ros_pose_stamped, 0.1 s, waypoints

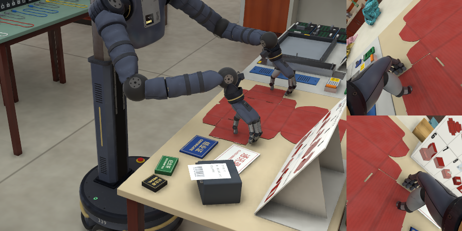R 624 -177 819, -14 0 -99, 99 4 -14, 50, tips 15 15 124, 21 80 125, 4 80 125, -12 80 122, -28 82 109. L 608 268 819, -14 0 -99, -99 -3 14, 50, tips 15 -15 124, 21 -80 125, 4 -80 125, -12 -80 122, -28 -82 109. Base. Camera 1098 -1535 1624, -44 77 -46, 87 50 1
right_pose: {position: {x: 0.6243, y: -0.1766, z: 0.8191}, orientation: {x: -0.692, y: -0.718, z: 0.050, w: 0.048}}
right_gripper: {position: 0.0502}
right_thumb: {thumb_x: 0.0149, thumb_y: 0.0147, thumb_z: 0.1244}
right_index: {index_x: 0.0209, index_y: 0.0801, index_z: 0.1253}
right_middle: {middle_x: 0.0041, middle_y: 0.0797, middle_z: 0.1253}
right_ring: {ring_x: -0.0124, ring_y: 0.0796, ring_z: 0.1217}
right_little: {little_x: -0.0276, little_y: 0.0818, little_z: 0.1092}
left_pose: {position: {x: 0.6081, y: 0.2684, z: 0.8191}, orientation: {x: 0.717, y: -0.694, z: -0.048, w: 0.049}}
left_gripper: {position: 0.0502}
left_thumb: {thumb_x: 0.0151, thumb_y: -0.0147, thumb_z: 0.1245}
left_index: {index_x: 0.0209, index_y: -0.0802, index_z: 0.1253}
left_middle: {middle_x: 0.0041, middle_y: -0.0797, middle_z: 0.1253}
left_ring: {ring_x: -0.0124, ring_y: -0.0798, ring_z: 0.1216}
left_little: {little_x: -0.0275, little_y: -0.0818, little_z: 0.1092}
base: {forward: 0.0000, left: 0.0000, turn_left: 0.000}

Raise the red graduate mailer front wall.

right_pose: {position: {x: 0.5757, y: -0.1789, z: 0.8178}, orientation: {x: -0.692, y: -0.719, z: 0.050, w: 0.047}}
right_gripper: {position: 0.0499}
right_thumb: {thumb_x: 0.0149, thumb_y: 0.0144, thumb_z: 0.1245}
right_index: {index_x: 0.0209, index_y: 0.0798, index_z: 0.1253}
right_middle: {middle_x: 0.0040, middle_y: 0.0796, middle_z: 0.1254}
right_ring: {ring_x: -0.0125, ring_y: 0.0794, ring_z: 0.1217}
left_pose: {position: {x: 0.5601, y: 0.2667, z: 0.8178}, orientation: {x: 0.714, y: -0.696, z: -0.048, w: 0.049}}
left_gripper: {position: 0.0499}
left_thumb: {thumb_x: 0.0150, thumb_y: -0.0144, thumb_z: 0.1245}
left_index: {index_x: 0.0209, index_y: -0.0786, index_z: 0.1252}
left_ring: {ring_x: -0.0124, ring_y: -0.0796, ring_z: 0.1216}
base: {forward: 0.0000, left: 0.0000, turn_left: 0.001}
